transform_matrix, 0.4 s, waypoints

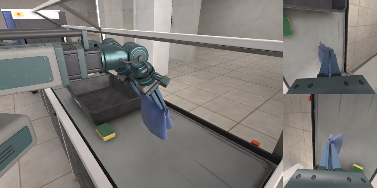R 402 -611 232, 36 -35 -86, -61 61 -50, 6. L 501 -514 232, 36 -36 -86, 61 -61 51, 4. Camera -139 -611 529, 90 13 -42, 13 -99 -1
right matrix: -0.705 -0.613 0.357 0.402 -0.710 0.609 -0.354 -0.611 0.000 -0.503 -0.864 0.232; gripper: 0.006
left matrix: 0.705 0.612 0.358 0.501 0.709 -0.608 -0.357 -0.514 -0.001 0.506 -0.863 0.232; gripper: 0.004

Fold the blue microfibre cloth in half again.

right matrix: -0.707 -0.693 0.142 0.336 -0.707 0.691 -0.149 -0.593 0.005 -0.206 -0.979 0.205; gripper: 0.005
left matrix: 0.707 0.692 0.147 0.434 0.708 -0.690 -0.152 -0.496 -0.003 0.211 -0.977 0.205
